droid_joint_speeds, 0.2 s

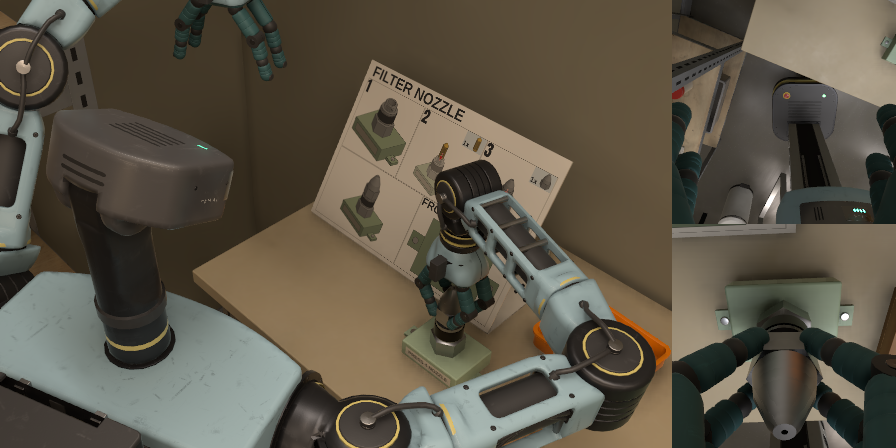R joints 88 48 -83 100 -90 96 -14, 484 -199 107, 0 0 -100, -40 -92 0, 18, tips 19 -17 130, 19 17 130, -19 18 130, -19 -18 130. L joints 148 9 -129 46 -33 115 -61, 474 142 449, 0 0 -100, 0 -100 0, 112, tips 19 66 131, 19 -66 131, -19 -66 131, -19 66 131. Torso joints 660. Base. Camera -373 -413 992, 70 33 -64, 43 -90 0

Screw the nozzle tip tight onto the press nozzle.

[0.00, -0.01, -0.01, 0.00, -0.03, 0.01, 2.06, 0.97, 0.000, 0.000, 0.000, 0.000, 0.000, 0.000, 0.000, 0.000, 0.000, 0.000, 0.000, 0.000, 0.00, 0.01, 0.00, 0.01, 0.00, -0.01, 0.00, 0.00, 0.000, 0.000, 0.000, 0.000, 0.000, 0.000, 0.000, 0.000, 0.000, 0.000, 0.000, 0.000, 0.002, 0.000, 0.000, 0.00]
